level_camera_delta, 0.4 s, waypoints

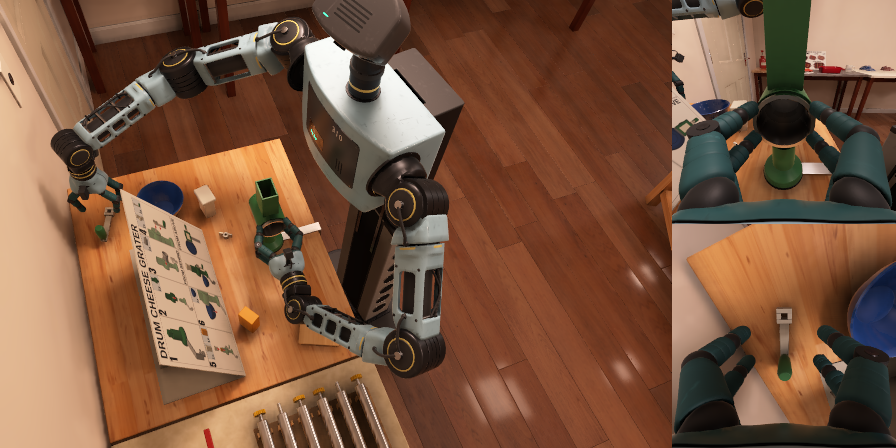R -506 1221 776, 1 100 0, 100 -1 3, 69, tips 19 -42 131, 19 43 131, -19 42 131, -19 -42 131. L -54 1161 679, -36 0 93, 93 -1 36, 50, tips 20 33 130, 19 -33 131, -19 -33 131, -19 33 131. Base. Camera 1301, 7 85 52, 100 -8 0

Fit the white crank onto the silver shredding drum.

R500507499500500500481t500513500i500488500m500487500r500512500 L499500502500500500485t499480495i502533489m502533489r502467489 B500500500
